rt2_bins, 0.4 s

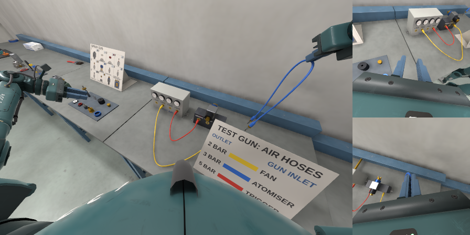R 509 -399 437, 69 -20 -70, -4 -97 24, 4. L 560 476 228, 44 -68 -59, -85 -53 -3, 29. Base. Head 3 47. Camera 109 4 574, 68 3 -73, 5 -100 0

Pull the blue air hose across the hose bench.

0 129 156 139 125 128 135 255 128 128 128 128 128 128 187 128 128 128 128 128
